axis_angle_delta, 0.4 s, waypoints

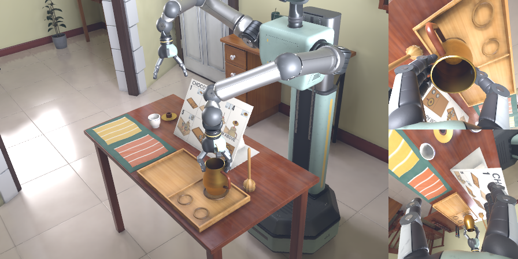R 511 -368 1079, 9 15 -98, -86 50 0, 126, tips 0 -75 145, 23 74 147, 0 74 147, -23 74 147. L 679 160 903, 1 1 -100, 85 -53 0, 72, tips 0 45 145, 23 -38 146, 0 -44 147, -23 -38 146. Base. Camera 1450 1164 1883, -48 -70 -53, -79 60 -8

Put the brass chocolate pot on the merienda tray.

right position: 0.0 0.0 0.0
left position: -0.1 -0.4 -1.5; rotation: 0.94 -0.28 0.19 0.3; gripper: 5.7; thumb: 0.0 -3.4 -0.8; index: 0.0 2.0 -0.4; middle: 0.0 2.4 -0.3; ring: 0.0 1.9 -0.4
base: 0.0 0.0 0.0
